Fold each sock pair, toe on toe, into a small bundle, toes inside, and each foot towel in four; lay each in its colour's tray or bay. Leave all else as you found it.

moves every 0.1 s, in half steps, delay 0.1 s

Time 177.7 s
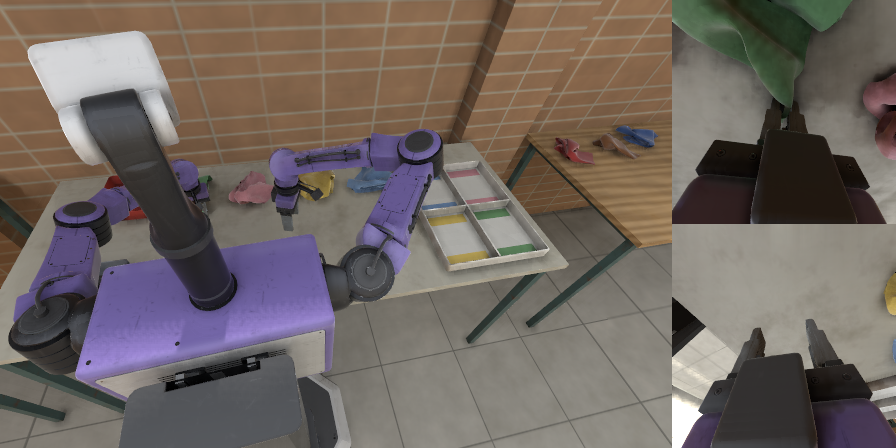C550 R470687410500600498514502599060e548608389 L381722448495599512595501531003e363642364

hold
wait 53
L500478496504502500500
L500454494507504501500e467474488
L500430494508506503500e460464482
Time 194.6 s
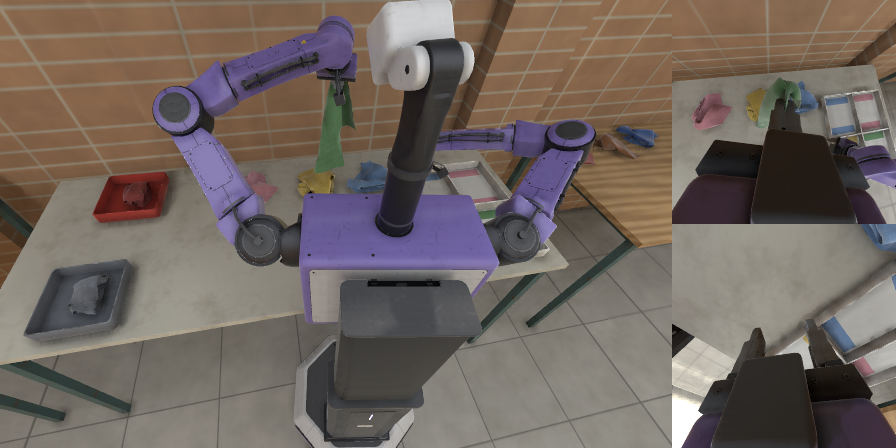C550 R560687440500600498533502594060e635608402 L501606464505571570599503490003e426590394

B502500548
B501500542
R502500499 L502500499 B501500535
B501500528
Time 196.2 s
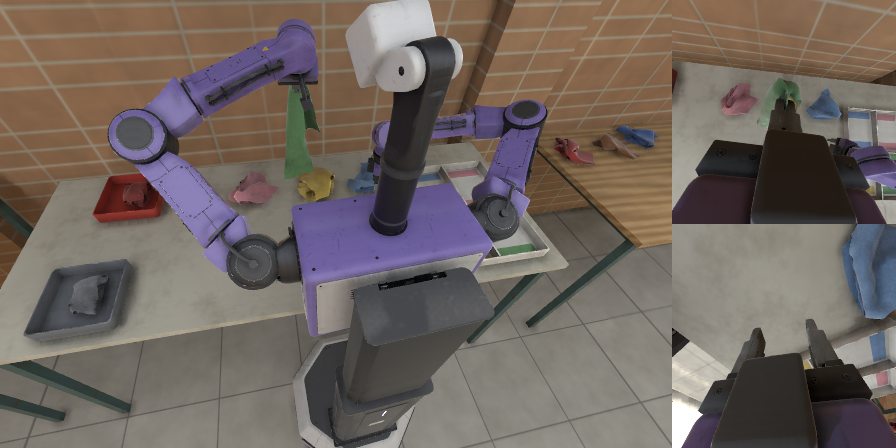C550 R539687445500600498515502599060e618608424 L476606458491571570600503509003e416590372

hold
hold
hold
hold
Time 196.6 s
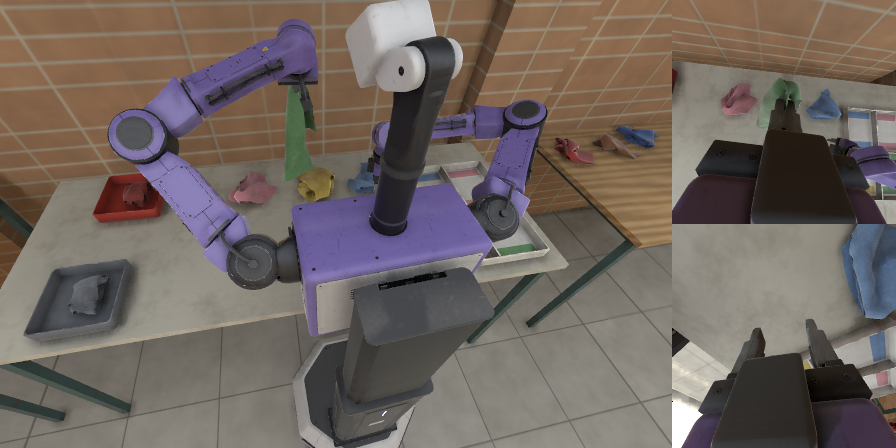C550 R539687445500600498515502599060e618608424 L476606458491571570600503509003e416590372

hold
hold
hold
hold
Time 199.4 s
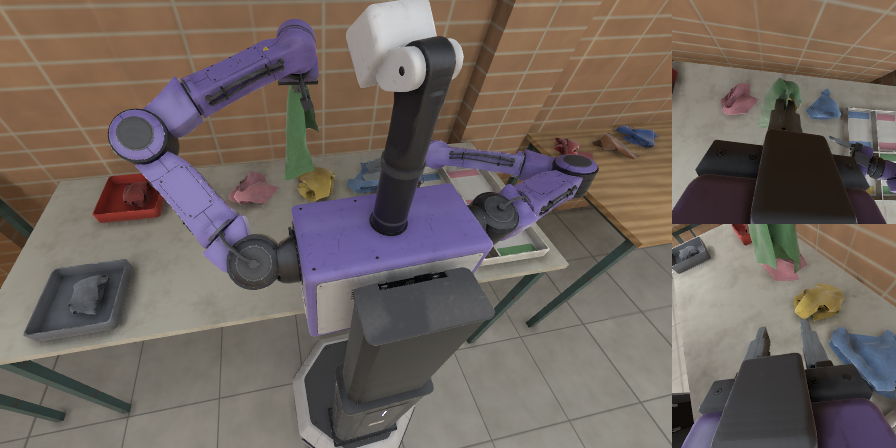C550 R529669449416551519522500598045e648628399 L476606458491571570600503509003e416590372

hold
hold
hold
hold
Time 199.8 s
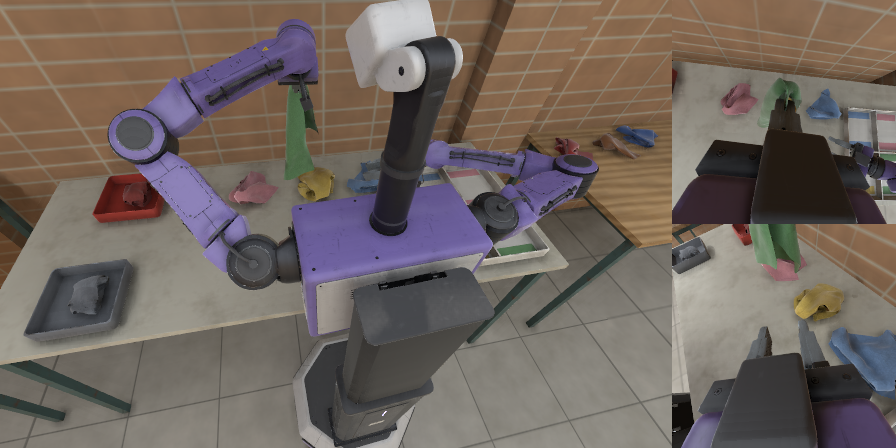C550 R529669449416551519522500598040e648628399 L476606458491571570600503509003e416590372

hold
hold
hold
R480498508499492503500
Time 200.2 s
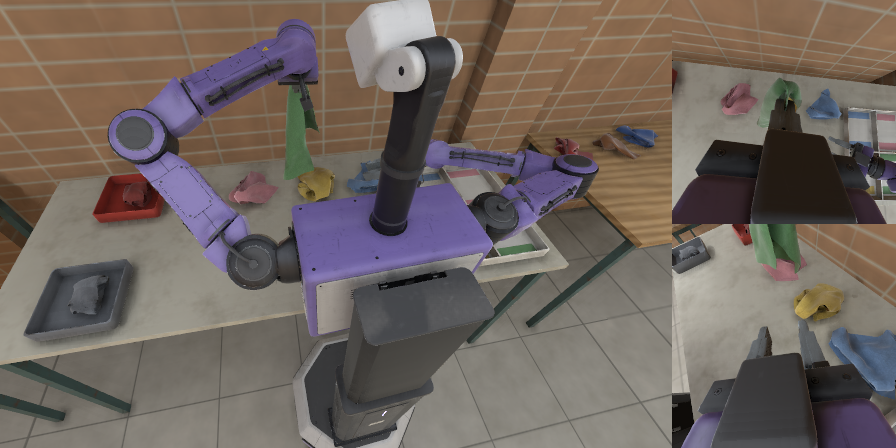C550 R529669449416551519522500598040e648628399 L476606458491571570600503509003e416590372

R457492517500484506505
R433488527501478508500e453504571
R422486532501476508500
R416484532499476509500
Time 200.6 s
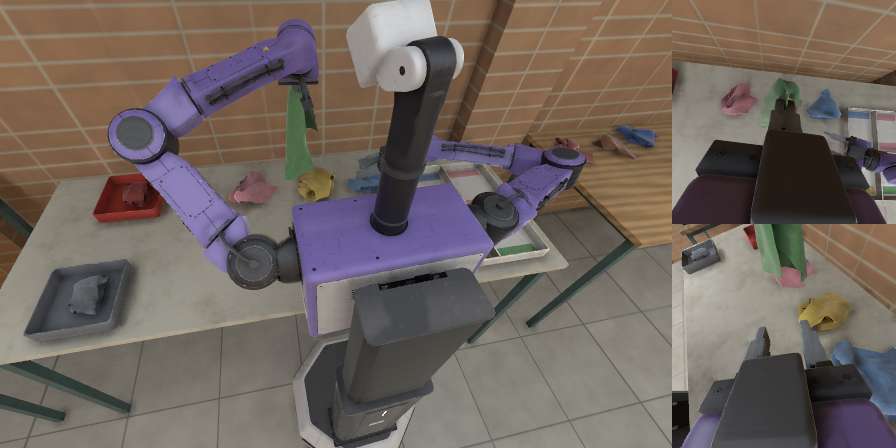C550 R519667453413548509510500599045e641628409 L476605458491571570600503510003e416590372

R416482532500476511500
R421484528502476510500
R427490523502476510500
R439498514501478508503
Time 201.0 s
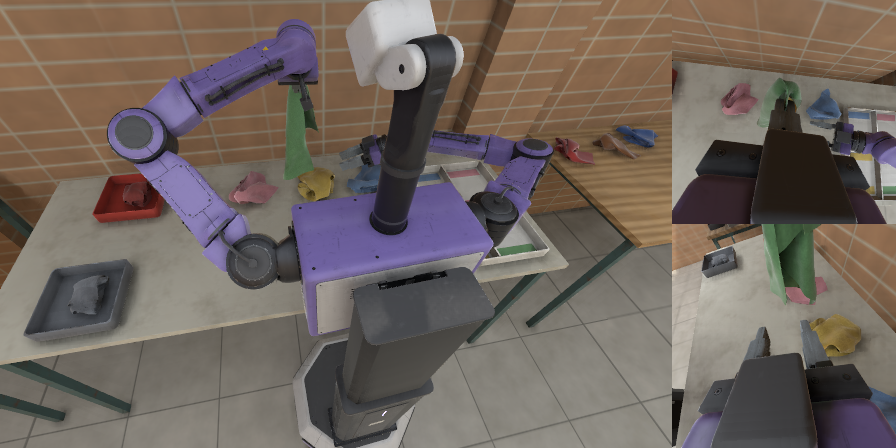C550 R505665458410543495495500600045e628632421 L476606458491571570600503510003e415590372

R447504507499480509500
R454510504499482509496
R460514501499482509500
R464516502499482509500
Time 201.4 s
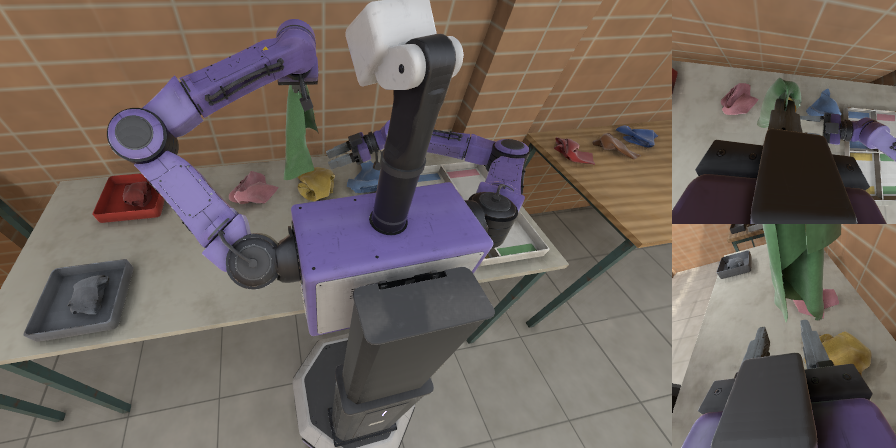C550 R497666459409539485484500599044e621636425 L476606458491571570600503510003e415590372

R471514503499484507500
R482510503500488504500
R492504501
hold
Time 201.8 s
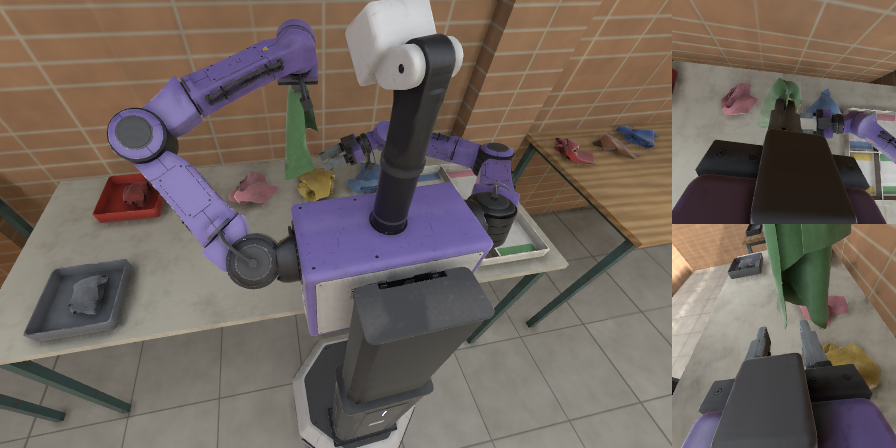C550 R493668460409535477475500597044e614641428 L476606458491571570600503510003e415590372

hold
hold
hold
hold
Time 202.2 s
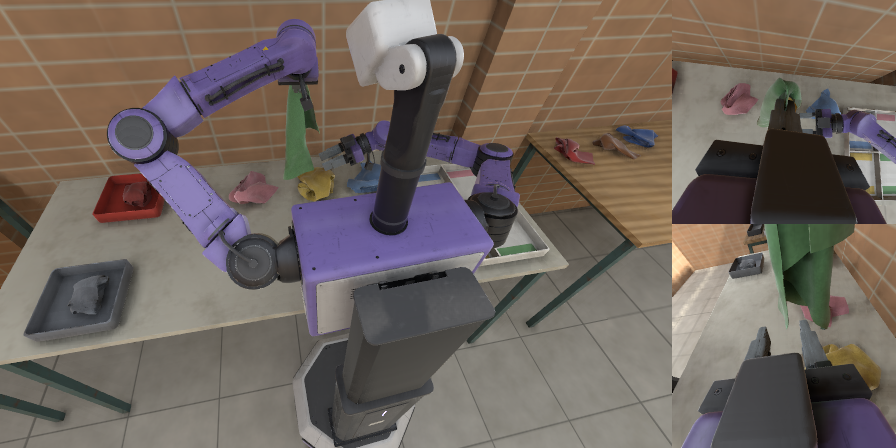C550 R493668459409535476475500597044e614641428 L476606458491571570600503509003e415590372

hold
hold
hold
hold
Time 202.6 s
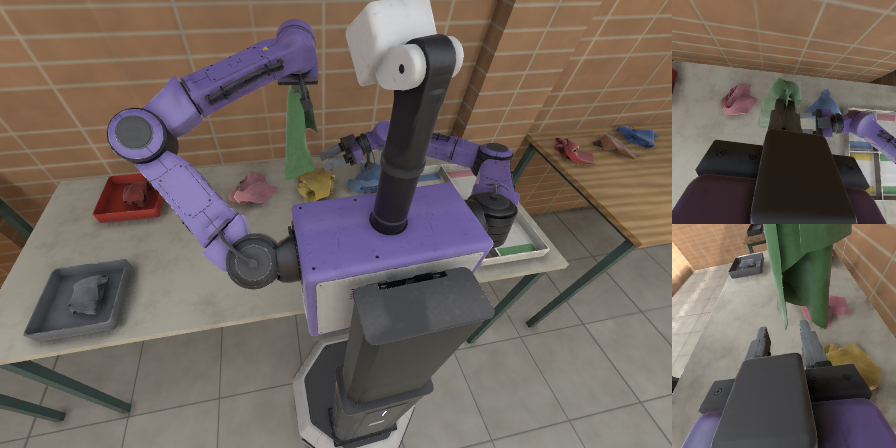C550 R493668459409535477475500597044e614641428 L476606458491571570600503509003e415590372

hold
hold
hold
R497500499
R482506494
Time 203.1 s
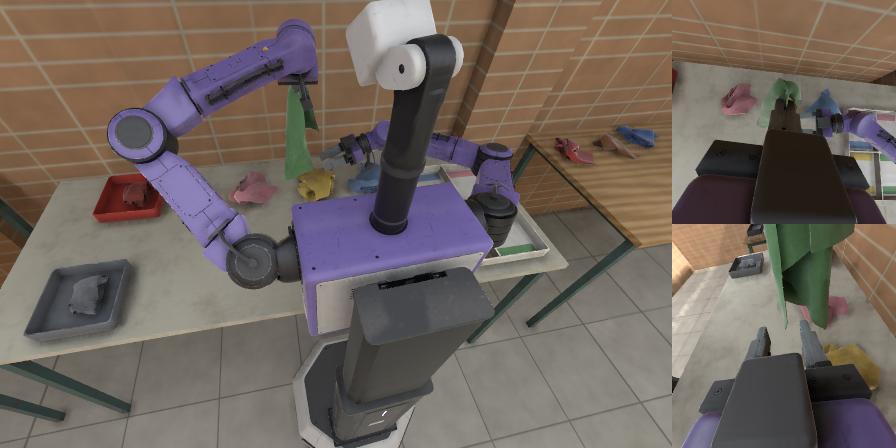C550 R493668460409535477475500597044e614641428 L476606458491571570600503509003e415590372

R465514488
R448518485
R441518483
R448514485
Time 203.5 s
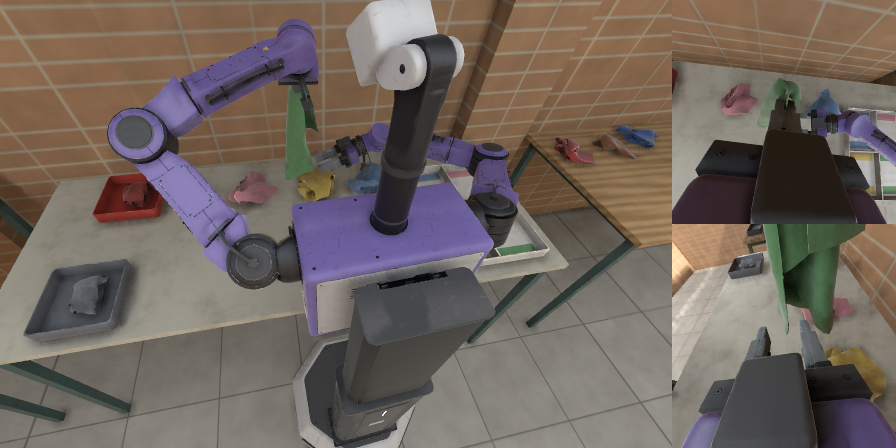C550 R488670458409535476475500597044e610642430 L476606458491571570600503510003e415590372

R462512486
R479506491
R491504495
hold
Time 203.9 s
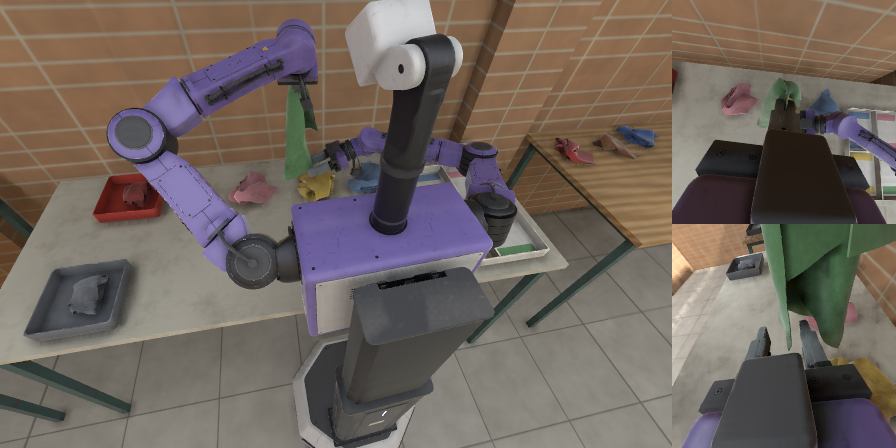C550 R480672455409535476475500597044e605643431 L476606458491571570600503509003e415590372

hold
hold
hold
R500500500500500500486
hold
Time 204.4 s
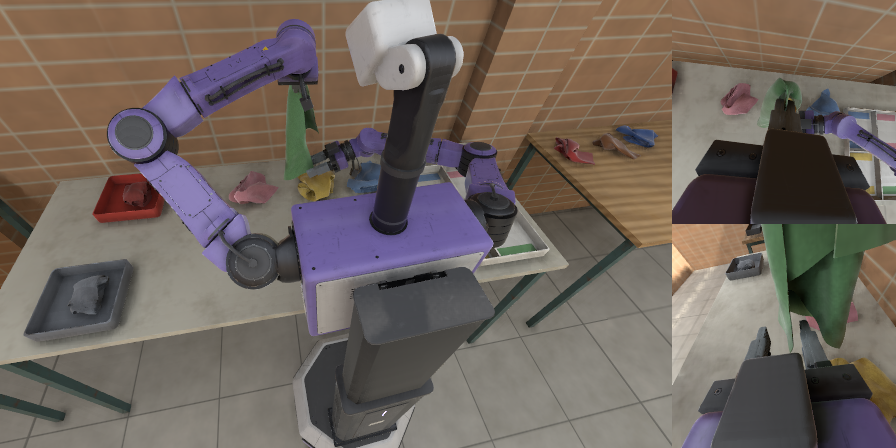C550 R480673455409535477475500597044e605643431 L476606458491571570600503509003e415590372

hold
hold
R500498500500500500485
hold
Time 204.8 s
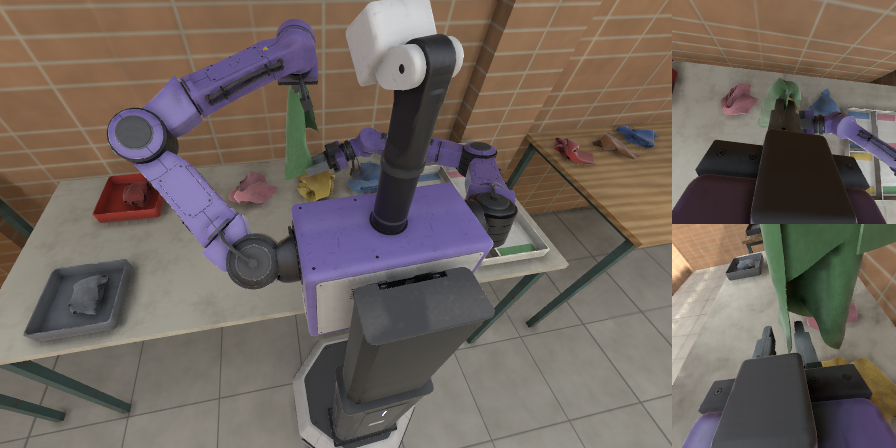C550 R480673456409535477475500597030e605643431 L476606458491571570600503509003e415590372

hold
hold
R500500500500500500485
hold
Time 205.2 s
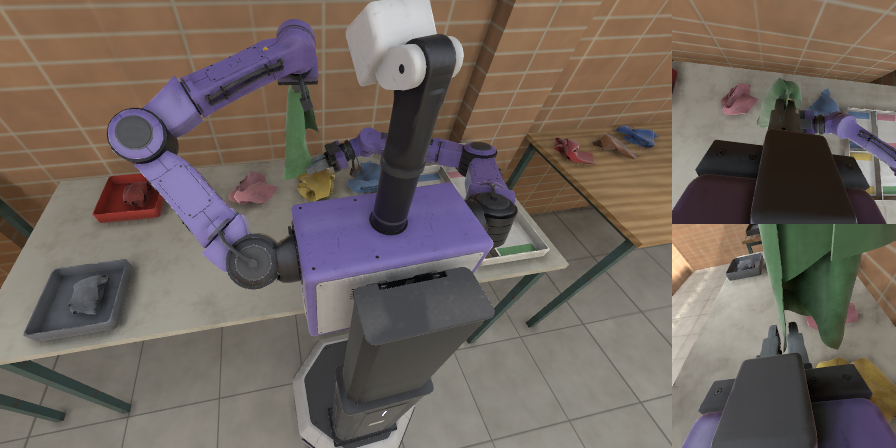C550 R480672456409535477475500597015e605643431 L476606458491571570600503509003e415590372

hold
hold
hold
hold
